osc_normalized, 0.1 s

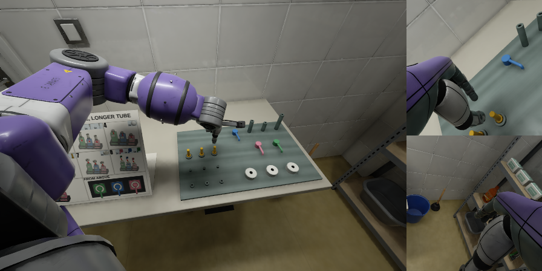R 439 -400 408, 0 0 -100, 100 0 0, 96, tips 15 -12 123, 21 106 124, 4 106 125, -13 107 122. L 501 273 111, 0 0 -100, -84 -54 0, 10, tips 15 -29 124, 16 -65 125, 6 -43 74, -10 -40 66. Base. Head 37 46. Camera 133 48 558, 56 42 -72, 60 -80 0

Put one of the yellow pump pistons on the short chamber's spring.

[0.000, 0.000, 0.000, 0.000, 0.000, 0.000, -1.00, 0.000, 0.000, 0.000, 0.000, 0.000, 0.000, 0.000, 0.000, 0.000, 0.000, 0.000, 0.000, 0.002, -0.005, 0.000, 0.000, 0.000, 0.000, 0.79, 0.000, 0.000, 0.000, 0.000, 0.000, 0.000, 0.000, 0.000, 0.000, 0.000, 0.000, 0.000, 0.000, 0.000, 0.000, 0.000, 0.000]
